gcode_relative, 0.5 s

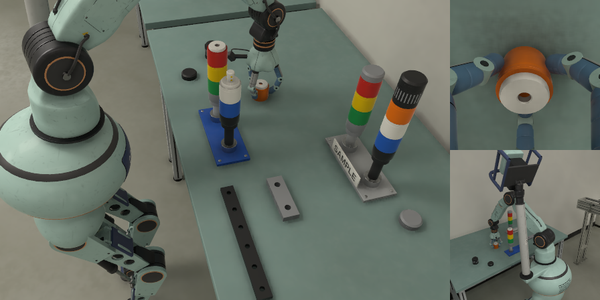R 480 142 28, 0 0 -100, 70 71 0, 46, tips 0 -31 147, 26 15 146, -28 17 146. Base. Camera 132 -787 804, 17 66 -73, 97 -24 1

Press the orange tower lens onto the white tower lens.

G91 G1 X-7.9 Y-18.9 Z77.3 A0.0 B0.0 C0.0 S26.8
M100 (thumb) 0.0 37.0 -18.1
M100 (index) -36.6 -22.3 -28.3
M100 (middle) 41.3 -23.4 -27.0
